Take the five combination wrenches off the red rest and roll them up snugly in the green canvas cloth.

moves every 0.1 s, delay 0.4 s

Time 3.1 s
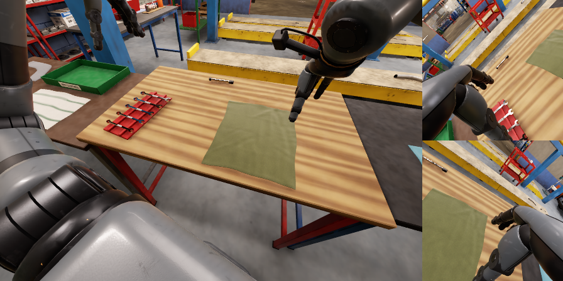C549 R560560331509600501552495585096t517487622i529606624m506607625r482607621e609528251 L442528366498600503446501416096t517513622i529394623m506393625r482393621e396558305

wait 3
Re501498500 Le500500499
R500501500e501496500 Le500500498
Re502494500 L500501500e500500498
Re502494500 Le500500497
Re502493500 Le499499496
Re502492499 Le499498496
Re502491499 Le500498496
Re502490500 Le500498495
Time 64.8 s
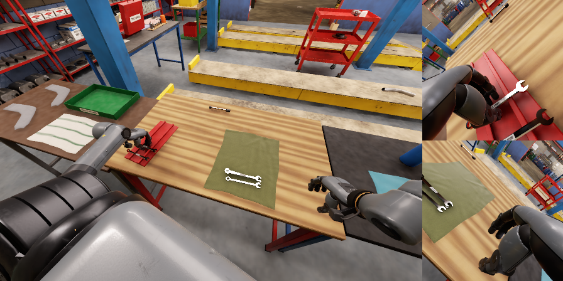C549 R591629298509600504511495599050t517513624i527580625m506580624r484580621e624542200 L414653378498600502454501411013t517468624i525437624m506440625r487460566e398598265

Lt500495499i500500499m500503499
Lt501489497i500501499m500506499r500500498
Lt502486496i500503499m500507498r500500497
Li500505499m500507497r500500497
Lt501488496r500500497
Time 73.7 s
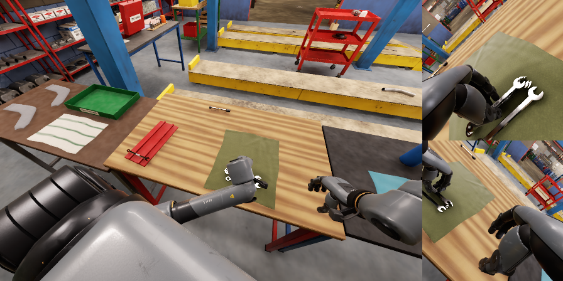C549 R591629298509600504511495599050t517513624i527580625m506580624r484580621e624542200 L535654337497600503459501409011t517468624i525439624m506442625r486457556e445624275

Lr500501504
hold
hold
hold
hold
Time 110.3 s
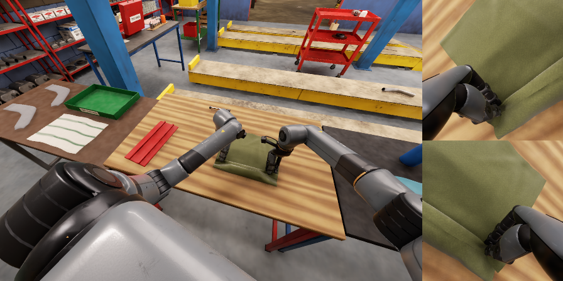C549 R570661338490584446527555579000t516537624i524550625m506551625r487552621e592576264 L513657361477581446472442424000t517464624i524450625m506451624r487458559e455616300

R503499508 L503499508i500499500
R503498510 L503498509
R503496510 L503497509
R503494510 L504494509
R503492509 L503492507
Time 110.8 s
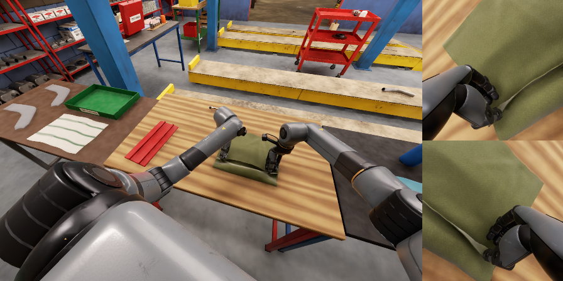C549 R571660341489583446527555579017t517530623i525564624m506563624r486563621e590576266 L514656364477581446472442424016t517469623i525437624m506436625r487460566e456615302

R502490507 L503488506
R502489506 L502488505
R501492503 L501492503
hold
hold
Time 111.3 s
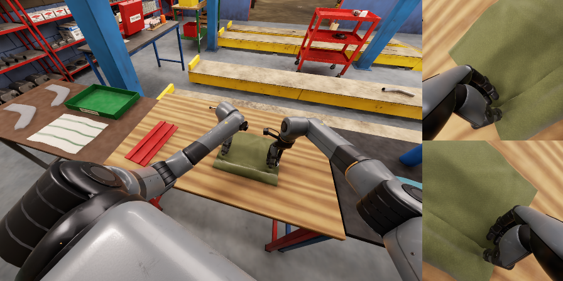C549 R573657346489583446527555579017t517530623i525564624m506563624r486564621e585574269 L516653368477581446472442424016t517469623i525436625m506436625r487460567e459612305

hold
hold
hold
R499499499501500499500t500498500i500502500m500502500r500502500 L497498501502502499500
R496498498502500499500t500492500i501507500m500508500r499508500 L494496502504504498500
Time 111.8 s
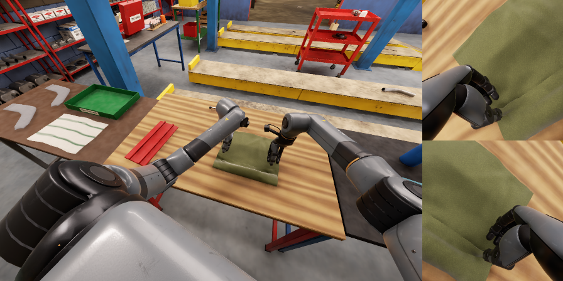C549 R574654347490584446527555579017t517530623i525564624m506563624r486564621e584573270 L516650369477581446472442424016t517469623i525436625m506437625r487460567e460611307

R494497497503500499500t500487500i501513500m500513500r499513500 L490495503505506497500
R492495497504500499500t500485500i501515500m500515500r499514500 L486495504506508496500
R490494496505500498500r499510500 L483494505508511495500
R489494495506500498500 L483493505509512494500
R489494495506501498500 L484493505508512493500e473501493
R489495496506501498500 L485494504507512493500
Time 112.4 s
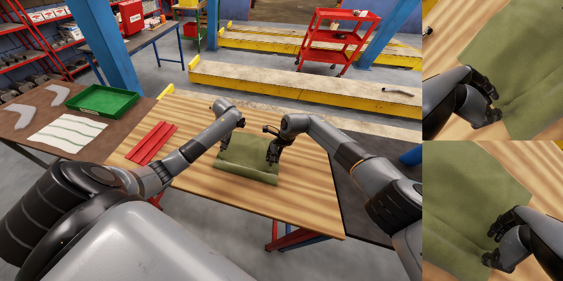C549 R572653347491586449528551581036t517521624i526573625m506574624r485574621e587572269 L513648371477585453465448422016t517469623i525436625m506437625r487460567e456612306

R488495496506500498500 L487495504507512492500
R488496495505500498500 L489497503506512491500
R488496496506500498500 L489498503505512491500
R487496496506500498500 L490499502504513491500
R488497496506500498500 L490500502504513491500
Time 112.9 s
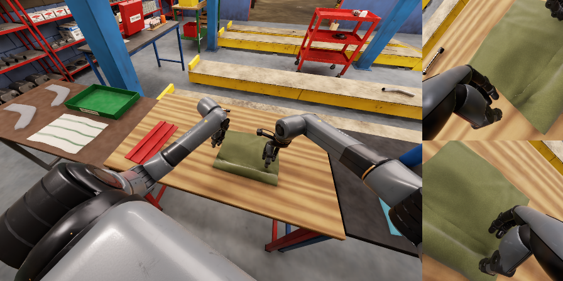C549 R566650345494591459530540586051t516513623i527581624m506581624r484581621e595571265 L506644374479594472442465426016t517469623i525436625m506437625r487460567e443613302

R488497496506500498500 L490501502504512491500
R488498497506500498500 L491500502504512491500
R489498497506500498500 L491500501504513491500
R489499497506500498500 L491501501504513491500
R488499497506500498500 L492501502504512490500
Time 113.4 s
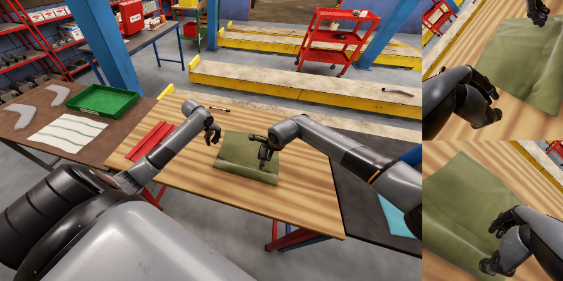C549 R560648344498595470532529590052t516513623i527581624m506581624r484581621e598569262 L501643375490598485422483440016t517469623i525437625m506437625r487460567e434613297

R487499497506500498500 L492501502503512490500
R487499496506500498500 L493501502503513491500
R487500496505500498500 L493501502504513491500
R488501497505500498500 L493501502504512491500
R488501497506499498500 L492502502503512491500
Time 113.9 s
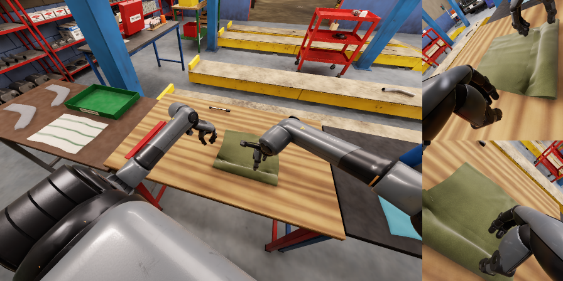C549 R553647343502598482533517593052t516513623i527581624m506581624r484581621e599567262 L498643376506600493408502460016t517469623i525437625m506437625r487460567e427613293

R488501497506500498500 L492502502503513491500
R488501497506500498500 L492501502503513491500
R489502497506500498500 L493501503503513491500
R490504497506500498500e497507501 L493501503504513491500
R491505498506500498500 L492502502504512491500
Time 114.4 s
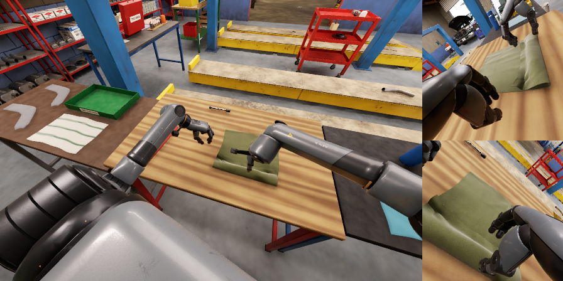C549 R547647342506600493533505594052t516513623i527581624m506581624r484581621e599567263 L494643377521598497403521484016t517469623i525437625m506437625r487460567e425612294

R493507498505500498500 L493501501503511491500
R497508498504500499500 L494500501503510493500
R499507498503500499500 L496501501502508495500
R501505500 L497501501501505496500
hold
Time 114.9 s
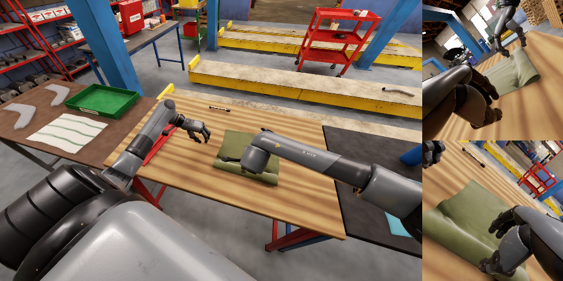C549 R541648341509599504533493594052t516513623i527581624m506581624r484581621e597569264 L491643377537593496408537509016t517469623i525437625m506437625r487460567e426610298

R500501500 L500500500500501500500
hold
hold
hold
hold
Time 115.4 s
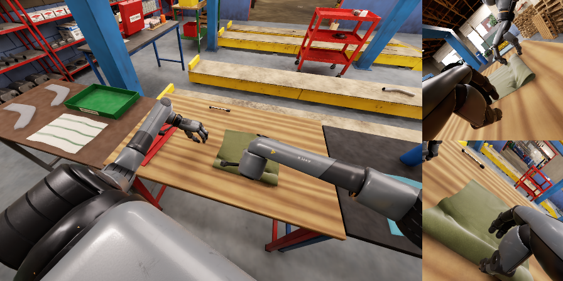C549 R541651341511599507533490594052t516513623i527581624m506581624r484581621e596570263 L489643377544590495412544520016t517469623i525437625m506437625r487460567e428609301

R500499500 L500499500
Re501503499 Le499504500
Re502505499 Le498508499
Re503506500 Le498510499
Re503506500 Le497511500
Re503507500 Le497513500
Re504508500 Le497514500
Re504508500 L500499500e497515501
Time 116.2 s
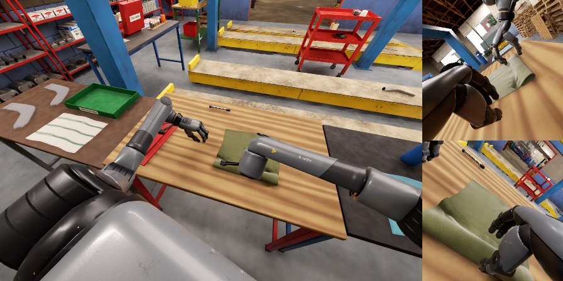C549 R541649341511599507533490594052t516513623i527581624m506581624r484581621e596570263 L489641377544590495412544520016t517469623i525437625m506437625r487460567e428608302

Re504509500 Le496516501
Re504510500 Le496517502
R500499500e504510500 Le497518502
Re503511500 Le497518502
Re503511499 Le497517503
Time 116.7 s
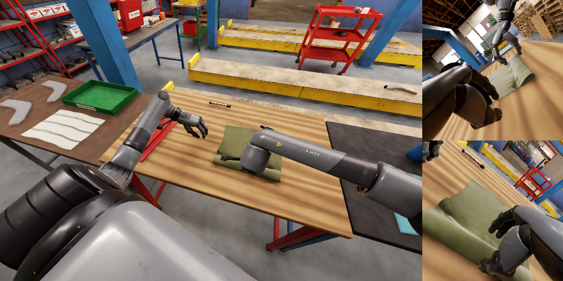C549 R541641341511599507533490594052t516513623i527581624m506581624r484581621e598566263 L489633377544590495412544520016t517469623i525437625m506437625r487460567e426607302

Re503510499 Le497517503
Re503511500 Le498517503
Re502511499 Le498517503
Re502510500 Le498516504
Re502511499 Le498516504
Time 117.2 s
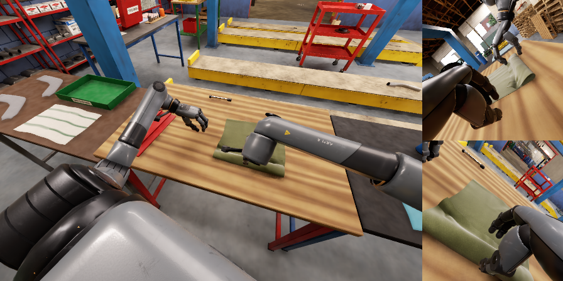C549 R541629341511599507533490594052t516513623i527581624m506581624r484581621e600560263 L489621377544590495412544520016t517469623i525437625m506437625r487460567e424605303

Re502511499 Le498516504
R500500500e501510500 Le499515504
Re501509500 L500500500e499513504
Re501508499 Le499511503
R500500500e501507500 Le499509503
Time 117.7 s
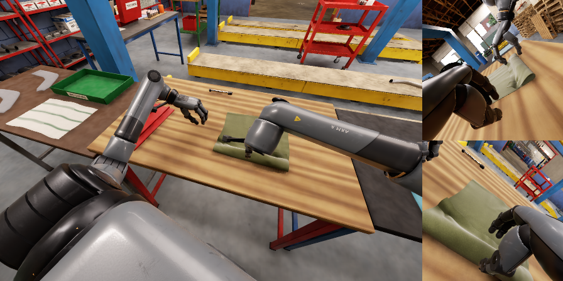C549 R541617341511599507533490594052t516513623i527581624m506581624r484581621e601555263 L489610377544590495412544520016t517469623i525437625m506437625r487460567e423603305

Re500506500 L500501499e499508502
Le500506501
R500501500
Re500502500 Le500502501
hold
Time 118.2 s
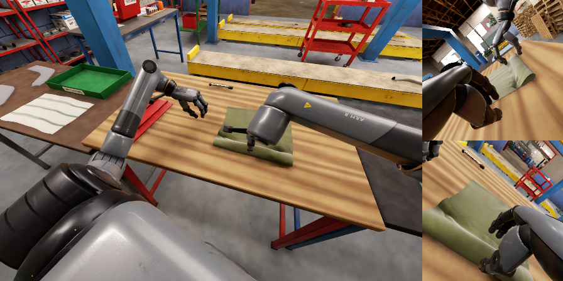C549 R541608341511599507533490594052t516513623i527581624m506581624r484581621e602550263 L489601377544590495412544520016t517469623i525437625m506437625r487460567e423601307

hold
hold
hold
hold
R500501499
